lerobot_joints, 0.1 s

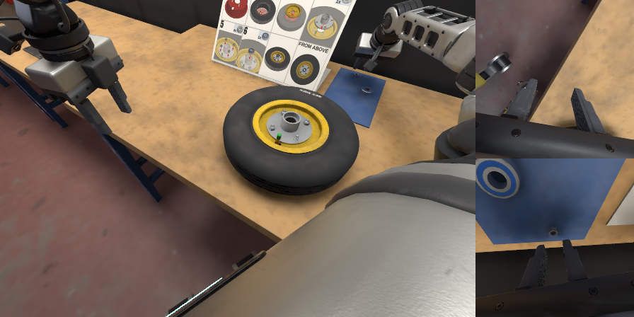R joints 55 77 -57 49 73 -54 -156, 435 -750 46, 34 -40 -85, 76 65 0, 24. L joints 102 13 -95 81 -78 90 -72, 466 10 152, 0 0 -100, 65 -76 0, 50. Torso joints 344. Base. Head -32 54. Camera 102 -39 407, 50 -31 -81, -53 -85 0
{"right_j1.pos": 54.6, "right_j2.pos": 76.9, "right_j3.pos": -57.5, "right_j4.pos": 49.1, "right_j5.pos": 73.0, "right_j6.pos": -53.9, "right_j7.pos": -155.6, "right_grip.pos": 22, "left_j1.pos": 102.2, "left_j2.pos": 12.9, "left_j3.pos": -95.0, "left_j4.pos": 81.1, "left_j5.pos": -78.0, "left_j6.pos": 89.8, "left_j7.pos": -71.6, "left_grip.pos": 46, "t1.pos": 343.9, "forward.pos": 0.0, "left.pos": 0.0, "turn_left.pos": 0.0, "pan.pos": -31.9, "tilt.pos": 54.0}

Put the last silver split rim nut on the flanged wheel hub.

{"right_j1.pos": 52.7, "right_j2.pos": 75.0, "right_j3.pos": -57.8, "right_j4.pos": 46.9, "right_j5.pos": 73.3, "right_j6.pos": -51.2, "right_j7.pos": -155.3, "right_grip.pos": 22, "left_j1.pos": 102.2, "left_j2.pos": 12.9, "left_j3.pos": -95.0, "left_j4.pos": 81.1, "left_j5.pos": -78.0, "left_j6.pos": 89.8, "left_j7.pos": -71.6, "left_grip.pos": 46, "t1.pos": 343.9, "forward.pos": 0.0, "left.pos": 0.0, "turn_left.pos": 0.0, "pan.pos": -31.9, "tilt.pos": 54.0}
